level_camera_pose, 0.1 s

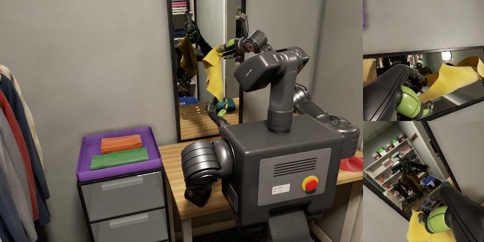R 157 209 1265, -83 34 44, 47 0 88, 0, tips 15 44 122, 21 57 125, 4 56 124, -12 52 121, -28 54 109. L 160 445 1257, 37 -67 64, 87 0 -50, 35, tips 16 -24 124, 21 -73 125, 4 -74 125, -12 -74 122, -27 -76 109. Base. Camera 1580, -2 40 92, 100 6 0
R539552566417534544547500588000t500500500i500500500m500500500r500500500l500500500 L540611564537433564587500450035t500500500i500500500m500500500r500500500l500500500 B500500500

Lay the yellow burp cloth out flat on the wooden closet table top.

Rt502509497i499492497m500497499 L540611564537433564587500450033t499504500i500499500m500501500
